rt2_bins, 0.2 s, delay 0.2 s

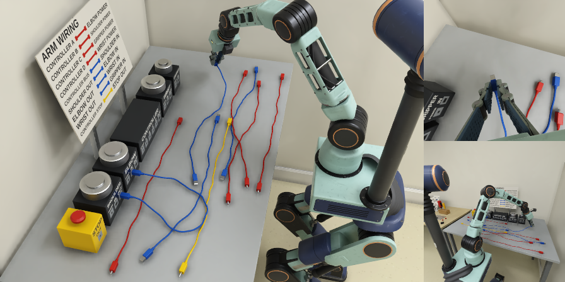R 527 -395 94, 29 -40 -87, -80 -60 0, 13. Base. Camera 188 1059 1055, 17 -71 -68, -97 -24 0

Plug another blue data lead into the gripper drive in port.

0 137 143 127 129 127 157 255 128 128 128
